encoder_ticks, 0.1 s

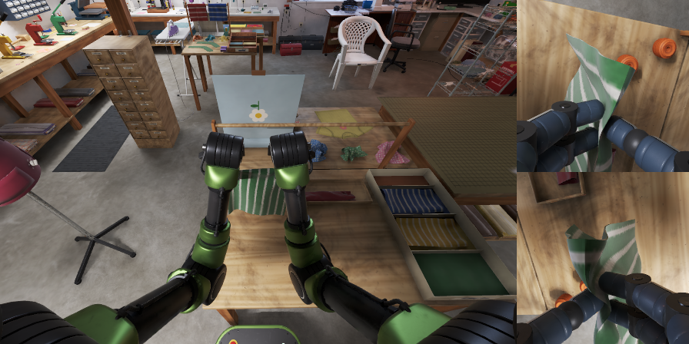R joints -23 26 126 -22 -101 -167, 565 -76 380, 22 -2 -98, -97 8 -22, 0, tips 0 -8 143, 12 6 145, -12 6 145. L joints -22 26 126 -22 -101 -167, 564 82 378, 22 2 -98, 97 8 22, 0, tips 0 9 143, 12 -8 145, -12 -8 145. Torso joints 677. Base. Head 0 48. Camera 113 0 881, 67 0 -74, 0 -100 0
1786,2346,3477,1797,895,147,0,0,-8,143,12,6,145,-12,6,145,1795,2341,3481,1801,895,146,0,0,9,143,12,-8,145,-12,-8,145,677,0,0,2048,2047,2593

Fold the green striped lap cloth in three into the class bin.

1803,2407,3410,1805,936,143,0,0,-7,143,12,4,144,-12,6,145,1814,2399,3414,1807,939,137,0,0,7,143,12,-6,144,-12,-7,144,677,0,0,2048,2045,2594
